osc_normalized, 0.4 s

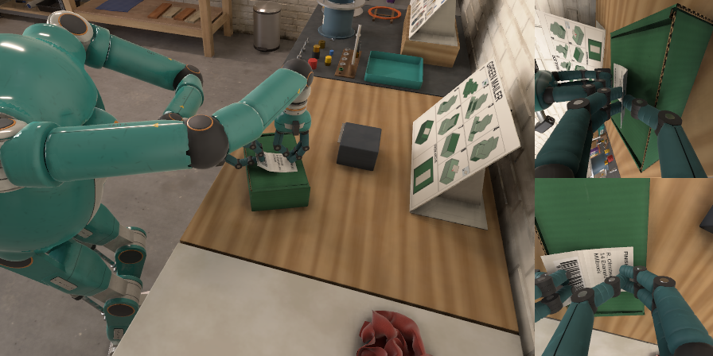R 602 -24 100, 0 0 -100, 100 -2 0, 0, tips 0 -1 143, 12 2 145, -12 3 145. L 517 -21 102, 88 -2 -47, -47 1 -88, 0, tips 0 6 143, 12 -7 145, -12 -7 145. Base. Camera 423 -755 742, 12 71 -70, 99 -15 1

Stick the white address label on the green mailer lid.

[0.012, 0.009, -0.054, 0.000, 0.000, 0.000, 1.00, 0.000, 0.008, -0.009, 0.000, -0.006, -0.006, 0.000, -0.009, -0.006, 0.000, 0.000, 0.000, 0.000, 0.000, 0.000, 1.00, 0.000, 0.000, 0.000, 0.000, 0.000, 0.000, 0.000, 0.000, 0.000, 0.000, 0.000, 0.000]
